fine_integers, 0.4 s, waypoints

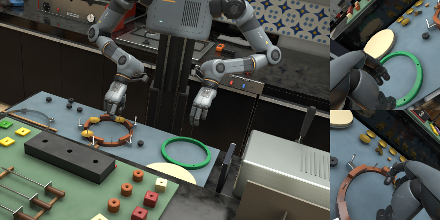R 415 -183 83, -1 1 -100, 96 -29 -1, 31, tips 17 14 109, 27 79 110, 6 44 74, -13 40 66. L 395 146 123, 0 1 -100, -97 25 0, 34, tips 17 -22 123, 26 -72 124, 6 -72 125, -13 -40 67. Base. Camera 1632 66 815, -88 -4 -48, -12 98 14
41525,-18288,8335,-25095,-18667,-14,3125,1681,1367,10867,2690,7911,11038,560,4373,7419,-1311,4014,6598,39515,14621,12339,-19252,24723,87,3396,1696,-2150,12344,2579,-7179,12445,560,-7213,12470,-1308,-4001,6699,0,0,0

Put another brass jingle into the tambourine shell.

56448,-18576,8255,-22708,-21617,6,3106,1688,1344,10873,2679,7918,11021,560,4382,7425,-1310,4003,6682,39576,14614,12321,-19257,24731,93,3414,1705,-2138,12344,2571,-7184,12442,560,-7191,12420,-1310,-4001,6709,0,-1,3
